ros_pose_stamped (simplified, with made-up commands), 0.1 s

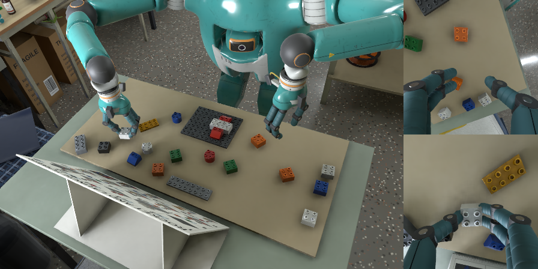R 536 -238 46, 0 0 -100, -28 96 0, 20, tips 0 -18 146, 12 20 147, -12 20 147. L 441 229 127, 0 0 -100, -82 57 0, 44, tips 0 31 146, 12 -30 147, -12 -30 147. Base. Camera 1056 305 784, -59 -31 -75, -38 92 -8
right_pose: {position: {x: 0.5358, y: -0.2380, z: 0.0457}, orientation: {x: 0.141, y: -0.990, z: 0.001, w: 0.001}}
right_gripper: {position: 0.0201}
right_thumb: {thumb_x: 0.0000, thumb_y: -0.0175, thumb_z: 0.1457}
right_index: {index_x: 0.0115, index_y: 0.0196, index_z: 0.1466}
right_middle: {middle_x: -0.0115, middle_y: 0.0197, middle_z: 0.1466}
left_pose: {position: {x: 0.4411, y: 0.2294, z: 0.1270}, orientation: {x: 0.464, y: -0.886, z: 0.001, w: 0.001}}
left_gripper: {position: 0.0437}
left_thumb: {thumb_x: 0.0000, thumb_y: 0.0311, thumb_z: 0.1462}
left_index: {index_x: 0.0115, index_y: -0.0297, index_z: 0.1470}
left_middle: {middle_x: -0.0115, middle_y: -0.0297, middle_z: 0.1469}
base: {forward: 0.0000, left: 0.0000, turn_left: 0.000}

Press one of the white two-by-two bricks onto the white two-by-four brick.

right_pose: {position: {x: 0.5359, y: -0.2385, z: 0.0463}, orientation: {x: 0.141, y: -0.990, z: 0.001, w: 0.002}}
right_gripper: {position: 0.0051}
right_thumb: {thumb_x: 0.0000, thumb_y: -0.0061, thumb_z: 0.1415}
right_index: {index_x: 0.0115, index_y: 0.0107, index_z: 0.1439}
right_middle: {middle_x: -0.0115, middle_y: 0.0107, middle_z: 0.1439}
left_pose: {position: {x: 0.4411, y: 0.2294, z: 0.1269}, orientation: {x: 0.464, y: -0.886, z: 0.001, w: 0.001}}
left_gripper: {position: 0.0439}
left_thumb: {thumb_x: 0.0000, thumb_y: 0.0312, thumb_z: 0.1461}
left_index: {index_x: 0.0115, index_y: -0.0298, index_z: 0.1469}
left_middle: {middle_x: -0.0115, middle_y: -0.0299, middle_z: 0.1469}
base: {forward: -0.0002, left: -0.0001, turn_left: 0.000}
